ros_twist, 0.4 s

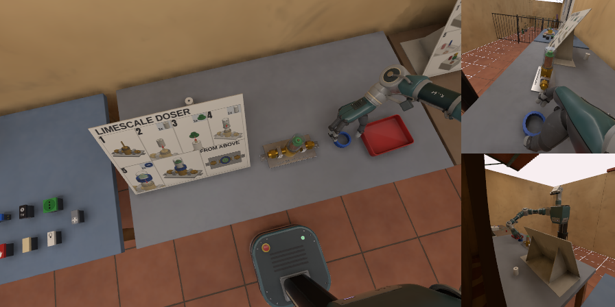R 504 -209 47, -50 6 -87, 13 99 0, 70, tips 15 4 124, 23 89 125, 6 89 126, -10 40 66, -21 40 59. Base. Camera 324 248 832, 27 -5 -96, -24 -97 -1

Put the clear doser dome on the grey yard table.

twist: {linear: {x: 0.001, y: 0.001, z: 0.002}, angular: {x: 0.00, y: 0.00, z: 0.00}}
gripper: {position: 0.070}
thumb: {thumb_x: 0.000, thumb_y: 0.000, thumb_z: 0.000}
index: {index_x: 0.000, index_y: 0.000, index_z: 0.000}
middle: {middle_x: 0.000, middle_y: 0.000, middle_z: 0.000}
ring: {ring_x: 0.000, ring_y: 0.000, ring_z: 0.000}
little: {little_x: 0.001, little_y: -0.003, little_z: 0.004}
cmd_vel: {linear: {x: 0.000, y: 0.000}, angular: {z: 0.000}}
